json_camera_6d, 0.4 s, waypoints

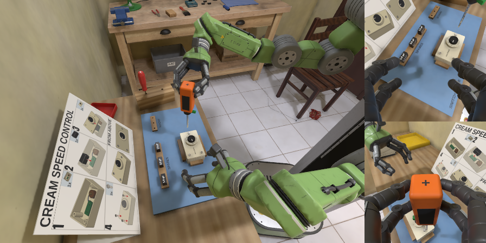R 20 -102 579, -27 94 -23, -95 -22 20, 35, tips 19 -24 146, 18 27 146, -18 26 146, -18 -24 146. L 54 131 499, -43 4 90, 78 -49 39, 76, tips 18 46 147, 18 -46 147, -18 -45 147, -18 45 147. Base. Camera 655, -2 -64 -77
{"right": {"position": [0.020, -0.102, 0.579], "rotation": [-0.140, -0.275, -0.951, -0.954, -0.221, 0.204], "gripper": 0.035, "thumb": [0.019, -0.024, 0.146], "index": [0.018, 0.027, 0.146], "middle": [-0.018, 0.026, 0.146], "ring": [-0.018, -0.024, 0.146]}, "left": {"position": [0.054, 0.131, 0.499], "rotation": [-0.455, -0.872, -0.181, 0.781, -0.489, 0.389], "gripper": 0.076, "thumb": [0.018, 0.046, 0.147], "index": [0.018, -0.046, 0.147], "middle": [-0.018, -0.045, 0.147], "ring": [-0.018, 0.045, 0.147]}, "base": [0.000, 0.000, 0.000]}

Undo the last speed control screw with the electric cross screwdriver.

{"right": {"position": [-0.012, -0.166, 0.614], "rotation": [-0.228, -0.305, -0.925, -0.851, -0.399, 0.341], "gripper": 0.020, "thumb": [0.018, 0.012, 0.127], "index": [0.018, -0.024, 0.115], "middle": [-0.018, -0.025, 0.115], "ring": [-0.018, 0.025, 0.116]}, "left": {"position": [0.056, 0.130, 0.498], "rotation": [-0.454, -0.872, -0.182, 0.781, -0.488, 0.390], "gripper": 0.075, "thumb": [0.018, 0.046, 0.147], "index": [0.018, -0.046, 0.147], "middle": [-0.018, -0.046, 0.147], "ring": [-0.018, 0.046, 0.147]}, "base": [0.000, 0.000, 0.000]}
